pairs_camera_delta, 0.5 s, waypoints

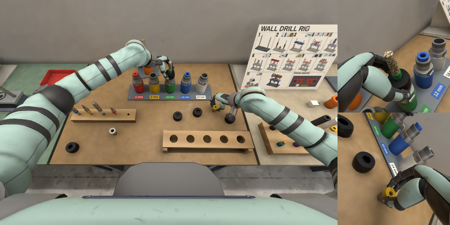R 227 -26 652, 0 48 88, -50 -76 42, 17, tips 13 24 104, 20 54 105, 5 55 105. L 3 -184 638, 43 58 69, -36 81 -46, 44, tips 16 -10 105, 20 -66 106, 5 -66 106. Base. Head 0 56. Camera 1395, 0 -49 -87

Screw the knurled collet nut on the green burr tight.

R: position x=+0 y=+0 z=+0 grip=-15 thumb thumb_x=+1 thumb_y=+15 thumb_z=-5 index index_x=-1 index_y=-7 index_z=-2 middle middle_x=+0 middle_y=-9 middle_z=-3 | L: position x=+0 y=+2 z=-1 rotation rx=+0.4 ry=-28.5 rz=-51.1 grip=+8 thumb thumb_x=-3 thumb_y=+3 thumb_z=+0 index index_x=+0 index_y=-5 index_z=+0 middle middle_x=+0 middle_y=-3 middle_z=+0 | base forward=+0 left=+0 turn_left=+0.0
